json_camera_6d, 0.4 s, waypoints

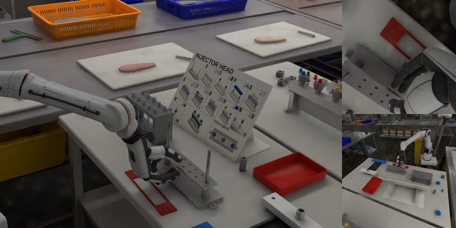R 12 168 1606, 77 13 62, -32 93 20, 23, tips 21 44 176, 34 89 178, 9 89 178, -14 57 94, -30 55 85. Base. Camera 1811, 4 -89 -46
{"arm": {"position": [0.012, 0.168, 1.606], "rotation": [0.550, 0.356, -0.756, -0.320, 0.925, 0.202], "gripper": 0.023, "thumb": [0.021, 0.044, 0.176], "index": [0.034, 0.089, 0.178], "middle": [0.009, 0.089, 0.178], "ring": [-0.014, 0.057, 0.094], "little": [-0.030, 0.055, 0.085]}, "base": [0.000, 0.000, 0.000]}

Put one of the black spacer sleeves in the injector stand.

{"arm": {"position": [-0.011, 0.163, 1.586], "rotation": [0.661, 0.237, -0.712, -0.236, 0.966, 0.103], "gripper": 0.023, "thumb": [0.022, 0.044, 0.176], "index": [0.034, 0.089, 0.178], "middle": [0.009, 0.089, 0.178], "ring": [-0.014, 0.057, 0.094], "little": [-0.030, 0.055, 0.085]}, "base": [0.000, 0.000, 0.000]}
